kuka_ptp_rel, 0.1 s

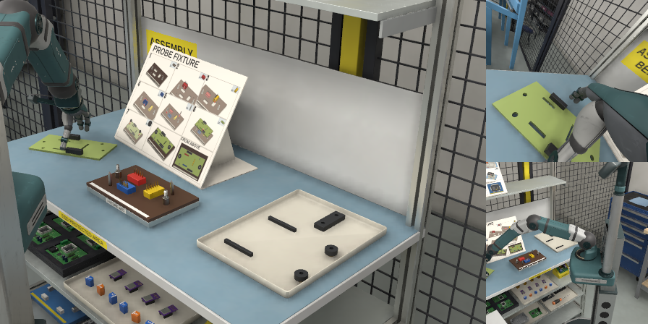R joints 0 67 67 7 13, 792 18 882, 5 14 -99, 98 -19 3, 96, tips 15 -24 116, 21 115 119, 4 115 120. Torso joints 718. Base. Camera -906 -447 1608, 91 -1 -42, 0 -100 1

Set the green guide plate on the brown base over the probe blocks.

PTP_REL {A1 -0.03, A2 0.45, A3 -0.26, A4 -0.18, A5 0.02}
SET_thumb({thumb_x 0.0, thumb_y -2.1, thumb_z -1.0})
SET_index({index_x 0.0, index_y 1.4, index_z -0.4})
